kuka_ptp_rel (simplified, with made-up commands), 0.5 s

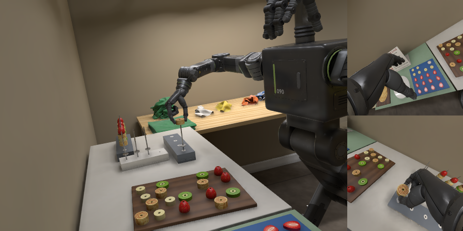R joints 64 96 -65 129 -95 45 -137, 371 -317 180, 0 37 -93, 100 0 0, 20, tips 15 22 124, 15 71 125, 7 44 67, -10 42 59, -21 40 53. L joints 118 62 -56 104 91 -115 40, 361 327 485, 0 0 -100, -100 1 0, 96, tips 15 12 123, 21 -106 124, 4 -106 125, -13 -107 122, -28 -104 102. Torso joints 336. Base. Camera 785 761 480, -33 -91 -23, -92 37 -13

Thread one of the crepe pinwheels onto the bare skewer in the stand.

R: PTP_REL {A1 -5.67, A2 -0.68, A3 -5.53, A4 -1.51, A5 -7.50, A6 -8.98, A7 1.13}
R: GRIP(5.6)
